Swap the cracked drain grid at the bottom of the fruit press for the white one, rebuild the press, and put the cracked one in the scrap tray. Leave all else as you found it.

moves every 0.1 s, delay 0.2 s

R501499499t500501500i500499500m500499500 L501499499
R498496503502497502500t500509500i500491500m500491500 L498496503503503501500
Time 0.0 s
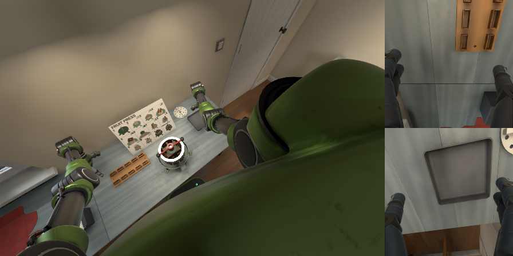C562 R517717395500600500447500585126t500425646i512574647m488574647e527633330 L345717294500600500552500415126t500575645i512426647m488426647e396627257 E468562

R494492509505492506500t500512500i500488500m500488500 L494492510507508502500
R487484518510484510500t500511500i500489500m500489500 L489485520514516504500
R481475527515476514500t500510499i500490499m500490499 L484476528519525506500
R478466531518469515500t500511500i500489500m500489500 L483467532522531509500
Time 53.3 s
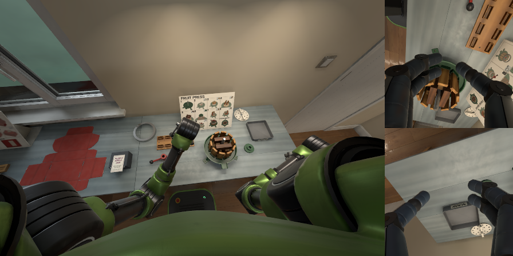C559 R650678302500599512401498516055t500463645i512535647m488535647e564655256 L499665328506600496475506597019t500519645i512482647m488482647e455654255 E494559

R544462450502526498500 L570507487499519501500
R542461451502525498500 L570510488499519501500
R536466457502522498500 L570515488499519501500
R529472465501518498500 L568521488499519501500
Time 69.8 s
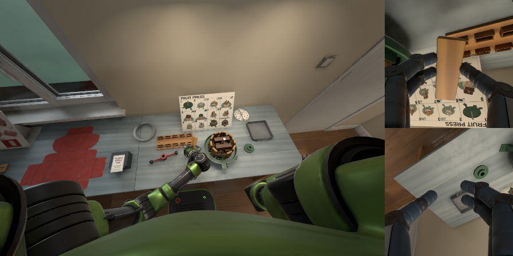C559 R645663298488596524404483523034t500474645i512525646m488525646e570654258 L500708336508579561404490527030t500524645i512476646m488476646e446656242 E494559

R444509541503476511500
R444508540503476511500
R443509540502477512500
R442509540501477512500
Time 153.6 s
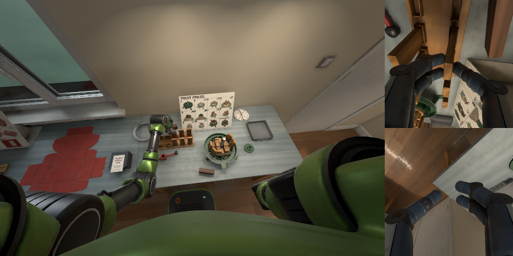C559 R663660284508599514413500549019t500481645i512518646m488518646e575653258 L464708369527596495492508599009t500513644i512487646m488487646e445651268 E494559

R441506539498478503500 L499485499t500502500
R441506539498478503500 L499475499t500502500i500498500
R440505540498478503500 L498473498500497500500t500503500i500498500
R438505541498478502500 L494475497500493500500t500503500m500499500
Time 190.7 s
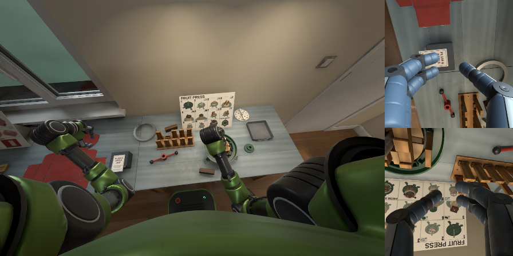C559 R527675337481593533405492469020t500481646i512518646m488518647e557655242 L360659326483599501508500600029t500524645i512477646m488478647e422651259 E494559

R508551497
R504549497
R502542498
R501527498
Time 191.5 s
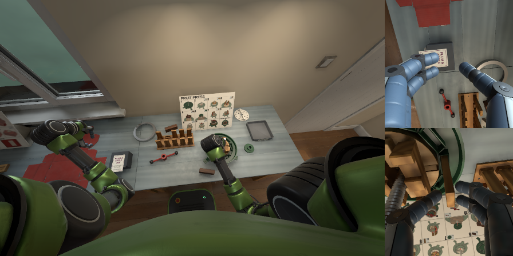C559 R532696336487592537401492486020t500481646i512518646m488518647e560655236 L360659326483599501508500600029t500524645i512477646m488478647e422651259 E494559

hold
Rt500506500i500495500m500495500
R501500499
Rt500506500m500495500
Rt500506500i500495500m500494500
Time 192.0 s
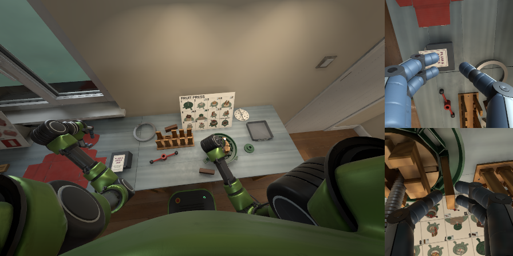C559 R532697336487592537401492486013t500485646i512515647m488515647e560655236 L360659326483599501508500600029t500524645i512477646m488478647e422651259 E494559

Rt500501500i500499500m500497500
Rt500508496i500494498m500494497
R500499500t500516491i500488494m500488494
R500495500t500522488i500484493m500484492
R500485500i500484493
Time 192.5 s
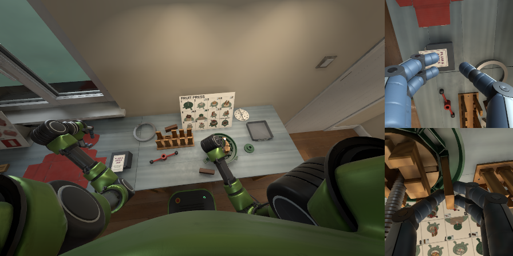C559 R532697336487592536401492486008t500488646i512513647m488512647e560655236 L360659326483599501508500600029t500524645i512477646m488478647e422651259 E494559

R500473499m500484493
R497461501500498500500t500519490
R492454503500496500500
R482455507499490500500
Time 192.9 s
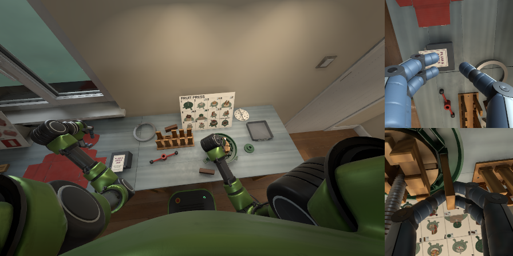C559 R532692336487592536401492486006t500489645i512512646m488512646e560655237 L360659326483599501508500600029t500524645i512477646m488478647e422651259 E494559

R471462511500484500500
R463473514500479500500
R460482516500476500500
R459489517500475500500
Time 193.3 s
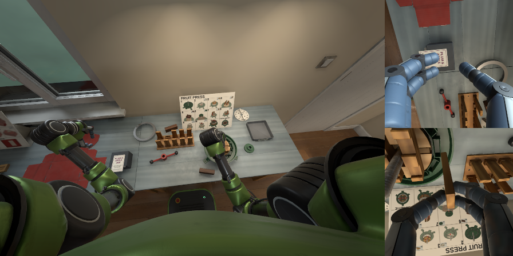C559 R526679339483592534403492475006t500490644i512513646m488512646e556656245 L360659326483599501508500600029t500524645i512477646m488478647e422651259 E494559

R459493516500475500500
R459496516500475500500
R458497516500475500500
R458497517501475501500
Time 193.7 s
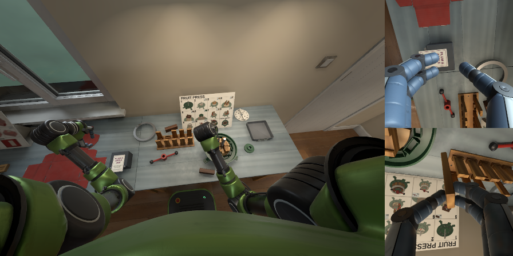C559 R513675344476593529413492451006t500490644i512513646m488512646e552656252 L360659326483599501508500600029t500524645i512477646m488478647e422651259 E494559

R457497518501475501500t500518491i500483492m500483492
R457497517501475501500
R457496517500475501500
R458496516500475500500
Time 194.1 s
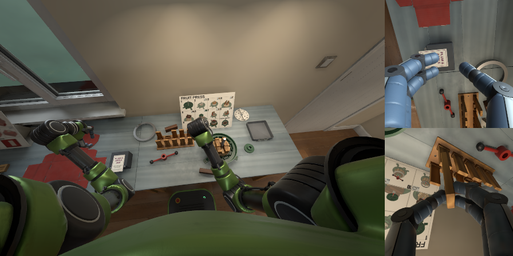C559 R499675349469593521429492430006t500489644i512513646m488512646e547655259 L360659326483599501508500600029t500524645i512477646m488478647e422651259 E494559

R457497516500475501500
R457497516501475501500
R457497516501475501500
R457497516501475501500
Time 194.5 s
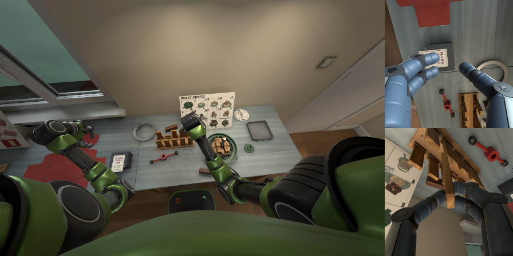C559 R486674354464593512451492413006t500489644i512513646m488512646e541653267 L361659326483599501508500600029t500524645i512477646m488478647e422651259 E494559

R457497516500475500500
R457498517500475500500
R457500517500475501500t500517492
R457506518500475501500
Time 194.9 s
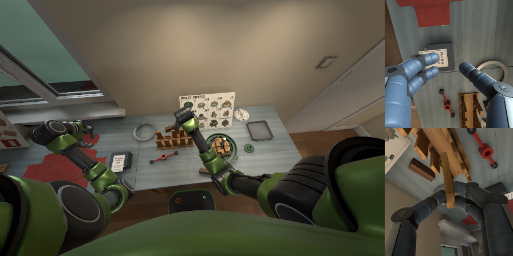C559 R472674360462593502476492403006t500489644i512513646m488512646e534650276 L361659326483599501508500600029t500524645i512477646m488478647e422651259 E494559

R458513517501476501500
R464527514501480501500
R472541510501484501500
R482554506
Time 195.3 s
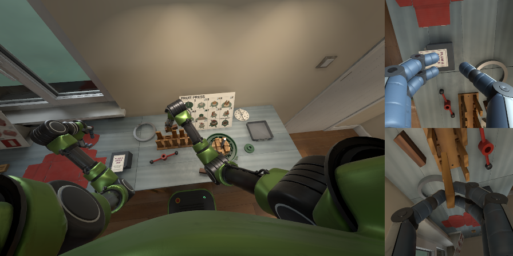C559 R458676365463593491503492400006t500489644i512513646m488512646e528645285 L361659326483599501508500600029t500524645i512477646m488478647e422651258 E494559

R492561502
R499557500
R502547498
R503530498
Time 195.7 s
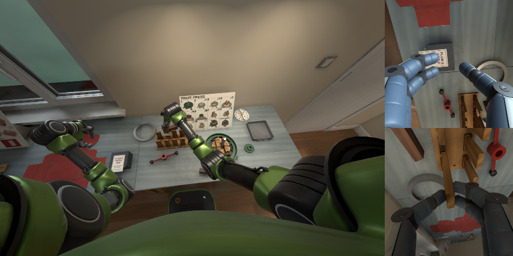C559 R452692367464593487514492401006t500489644i512513646m488512646e526643287 L361659325483599501508500600029t500524645i512477646m488478647e422651258 E494559

R503516499500500500500
R502506499
hold
hold
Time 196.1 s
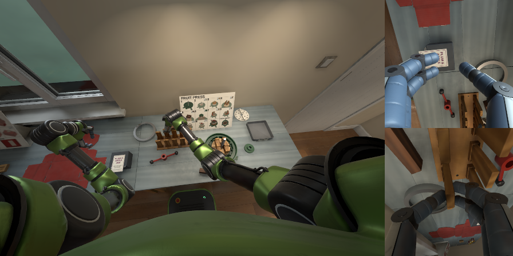C559 R452702367464592487514492401006t500489644i512513646m488512646e526643287 L361659325483599501508500600029t500524645i512477646m488478647e422651258 E494559

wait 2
R501501499
R500503500501500500500
R500504500
R500505500
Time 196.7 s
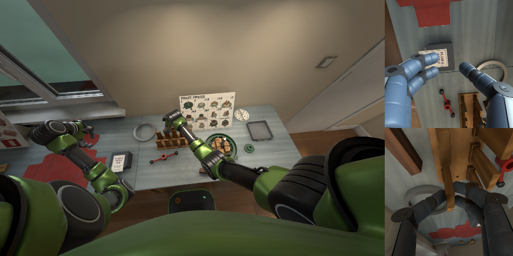C559 R452703367464592487514492401006t500489644i512513646m488512646e526643287 L361659325483599501508500600029t500524645i512477646m488478647e422651258 E494559

R501506499
R502506499
R502507499t500516493i500482492m500482492
R502507499
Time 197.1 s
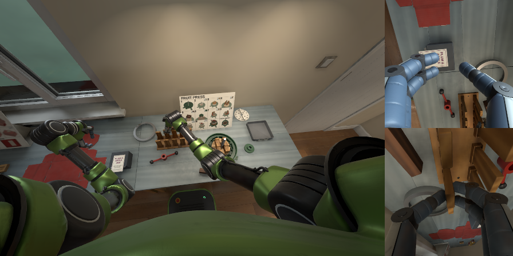C559 R452705368464593488514493401006t500489644i512513646m488512646e526643287 L361659325483599501508500600029t500524645i512477646m488478647e422651258 E494559

R501507499
R500506499
R500506499
R501506499
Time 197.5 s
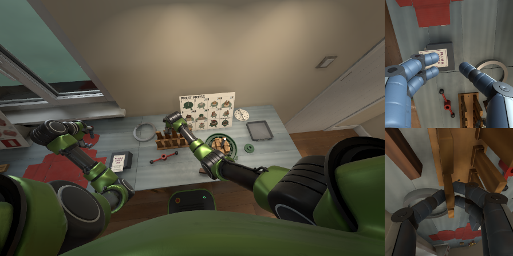C559 R452707368464593488514493401006t500489645i512512646m488512646e526643288 L361659325483599501508500600029t500524645i512477646m488478647e422651258 E494559

hold
hold
R502501499
hold
